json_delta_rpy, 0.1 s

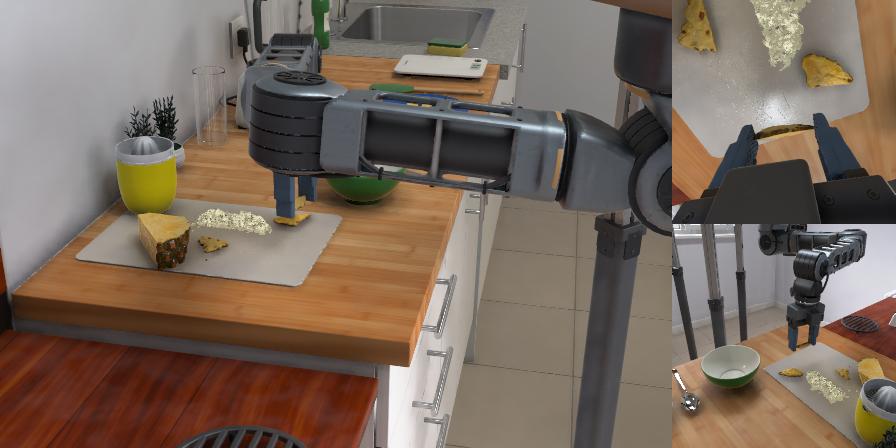R 442 -578 72, 0 0 -100, -84 -55 0, 62. Camera 1098 613 648, -47 -78 -41, -85 52 0

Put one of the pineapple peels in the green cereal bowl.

{"arm": {"position": {"x": -9.1, "y": -3.7, "z": 9.4}, "grip": 0.64}}
